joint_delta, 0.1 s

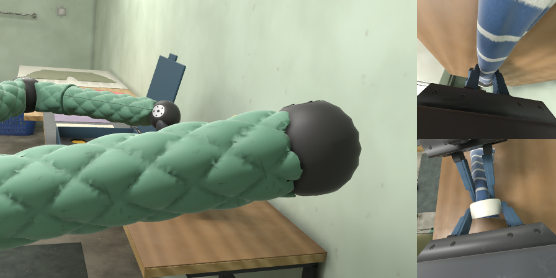R joints 107 23 -109 108 -64 33 158, 676 204 42, -4 65 -75, 100 6 0, 63. L joints 91 66 -89 118 118 -61 -45, 672 242 46, 0 -65 -76, 100 0 0, 27. Torso joints 487. Camera 215 -846 476, 43 87 -24, 90 -41 11

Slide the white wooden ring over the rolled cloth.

R466519522506505471469495 L500501500500500500500499
